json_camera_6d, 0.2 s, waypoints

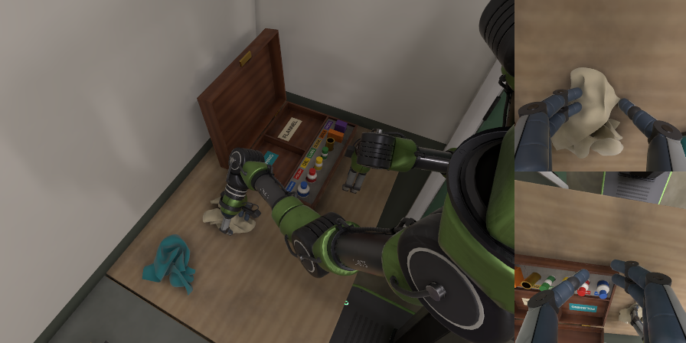R 267 24 1021, -7 56 82, -28 78 -56, 30, tips 0 -24 146, 12 23 147, -12 23 147. L -62 159 1097, 3 61 79, -58 65 -48, 51, tips 0 35 146, 12 -33 146, -12 -33 146. Base. Camera 983, -3 -61 -79
{"right": {"position": [0.267, 0.024, 1.021], "rotation": [0.958, 0.268, -0.097, -0.276, 0.783, -0.557], "gripper": 0.030, "thumb": [0.000, -0.024, 0.146], "index": [0.012, 0.023, 0.147], "middle": [-0.012, 0.023, 0.147]}, "left": {"position": [-0.062, 0.159, 1.097], "rotation": [0.812, 0.443, -0.380, -0.583, 0.653, -0.484], "gripper": 0.051, "thumb": [0.000, 0.035, 0.146], "index": [0.012, -0.033, 0.146], "middle": [-0.012, -0.033, 0.146]}, "base": [0.000, 0.000, 0.000]}

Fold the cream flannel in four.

{"right": {"position": [0.267, 0.024, 1.021], "rotation": [0.958, 0.268, -0.097, -0.276, 0.784, -0.556], "gripper": 0.030, "thumb": [0.000, -0.024, 0.146], "index": [0.012, 0.023, 0.147], "middle": [-0.012, 0.023, 0.147]}, "left": {"position": [-0.063, 0.163, 1.102], "rotation": [0.812, 0.443, -0.380, -0.583, 0.653, -0.484], "gripper": 0.051, "thumb": [0.000, 0.035, 0.146], "index": [0.012, -0.034, 0.146], "middle": [-0.012, -0.034, 0.146]}, "base": [0.000, 0.000, 0.000]}
